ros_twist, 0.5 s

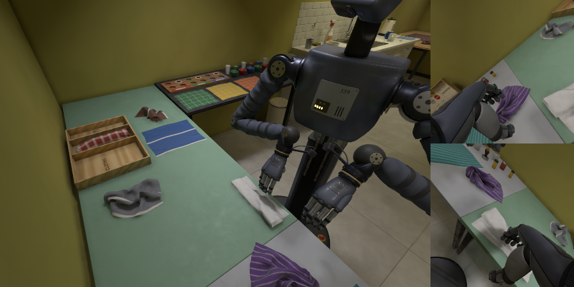R 279 -64 56, -7 1 -100, 100 5 -7, 70, tips 15 5 125, 21 89 125, 4 89 125, -12 90 121, -27 88 110. L 403 122 177, 13 -4 -99, -96 25 -14, 60, tips 15 -9 124, 21 -84 125, 4 -84 125, -13 -85 122, -28 -87 109. Base. Camera 890 148 732, -59 -53 -61, -68 74 2

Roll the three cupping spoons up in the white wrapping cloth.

right_twist: {linear: {x: 0.081, y: -0.026, z: 0.011}, angular: {x: -0.02, y: -0.02, z: 0.45}}
right_gripper: {position: 0.069}
right_thumb: {thumb_x: 0.000, thumb_y: 0.000, thumb_z: 0.000}
right_index: {index_x: 0.000, index_y: 0.000, index_z: 0.000}
right_middle: {middle_x: 0.000, middle_y: 0.000, middle_z: 0.000}
right_ring: {ring_x: 0.000, ring_y: 0.000, ring_z: 0.000}
right_little: {little_x: 0.000, little_y: 0.000, little_z: 0.000}
left_twist: {linear: {x: 0.000, y: 0.000, z: 0.000}, angular: {x: 0.00, y: 0.00, z: 0.00}}
left_gripper: {position: 0.060}
left_thumb: {thumb_x: 0.000, thumb_y: 0.000, thumb_z: 0.000}
left_index: {index_x: 0.000, index_y: 0.000, index_z: 0.000}
left_middle: {middle_x: 0.000, middle_y: 0.000, middle_z: 0.000}
left_ring: {ring_x: 0.000, ring_y: 0.000, ring_z: 0.000}
left_little: {little_x: 0.000, little_y: 0.000, little_z: 0.000}
cmd_vel: {linear: {x: 0.000, y: 0.000}, angular: {z: 0.000}}
